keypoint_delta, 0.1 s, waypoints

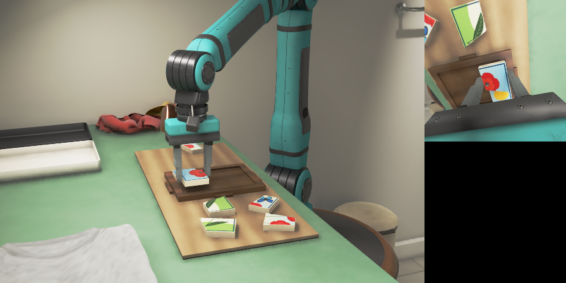R -46 403 1037, 0 100 0, -96 0 -29, 53. Camera 459, 0 31 95, 100 1 0

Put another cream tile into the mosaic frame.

R499508500495500501506501502
